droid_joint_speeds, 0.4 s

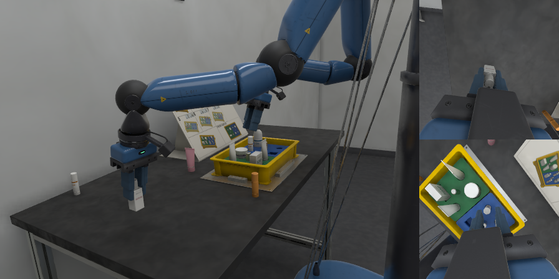R joints -20 -13 116 8 -84 -24, 388 -68 910, 24 23 -94, 70 -71 0, 29. L joints 25 25 63 7 -80 -46, 573 415 867, 17 -6 -98, -35 -94 0, 25. Torso joints 786. Base. Camera 181 1010 1167, 31 -92 -26, -95 -30 -6

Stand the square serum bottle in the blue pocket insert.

[0.74, -0.02, 0.30, 0.21, -0.40, -0.65, 0.30, -0.23, -0.46, 0.95, 0.03, -0.52, -0.22, 1.00, 0.000, 0.000, 0.000, 0.000]
